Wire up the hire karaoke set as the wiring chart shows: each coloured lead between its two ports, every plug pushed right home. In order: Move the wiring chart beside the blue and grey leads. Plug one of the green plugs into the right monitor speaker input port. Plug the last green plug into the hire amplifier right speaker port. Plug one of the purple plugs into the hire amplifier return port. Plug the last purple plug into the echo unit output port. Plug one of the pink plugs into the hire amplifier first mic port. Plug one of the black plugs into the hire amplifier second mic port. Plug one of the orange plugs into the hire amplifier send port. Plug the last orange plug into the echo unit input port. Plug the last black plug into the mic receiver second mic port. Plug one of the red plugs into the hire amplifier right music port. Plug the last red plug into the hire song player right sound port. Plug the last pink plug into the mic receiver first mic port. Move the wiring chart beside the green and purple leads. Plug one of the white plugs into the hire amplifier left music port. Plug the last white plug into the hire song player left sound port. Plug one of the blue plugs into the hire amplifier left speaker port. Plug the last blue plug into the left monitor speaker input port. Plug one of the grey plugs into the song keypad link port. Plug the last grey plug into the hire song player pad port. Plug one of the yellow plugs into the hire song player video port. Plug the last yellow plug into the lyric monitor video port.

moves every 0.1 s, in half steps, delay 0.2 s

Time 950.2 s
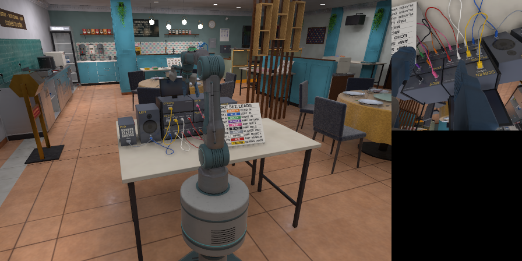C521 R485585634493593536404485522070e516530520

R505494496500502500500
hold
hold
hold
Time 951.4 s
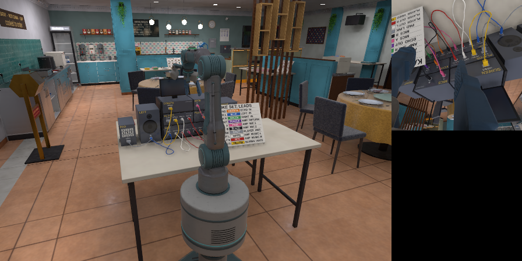C521 R488583632497593537405486528070e517529517

done
